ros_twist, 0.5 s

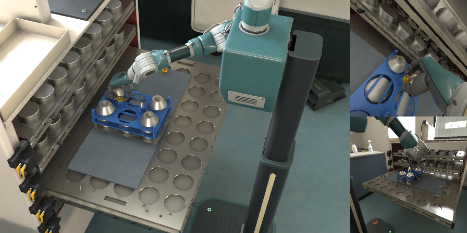R 546 -154 145, 6 -1 -100, 100 5 6, 29, tips 16 25 124, 24 69 125, 6 70 125, -10 40 65, -21 39 59. Base. Camera -23 999 1394, 19 -66 -73, -96 -29 1

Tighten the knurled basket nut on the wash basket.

twist: {linear: {x: 0.000, y: -0.003, z: -0.005}, angular: {x: 0.00, y: 0.00, z: 0.68}}
gripper: {position: 0.008}
thumb: {thumb_x: -0.001, thumb_y: 0.012, thumb_z: -0.002}
index: {index_x: 0.000, index_y: -0.017, index_z: -0.001}
middle: {middle_x: 0.000, middle_y: -0.015, middle_z: -0.001}
ring: {ring_x: 0.000, ring_y: 0.000, ring_z: 0.000}
little: {little_x: 0.000, little_y: 0.000, little_z: 0.000}
cmd_vel: {linear: {x: 0.000, y: 0.000}, angular: {z: 0.000}}
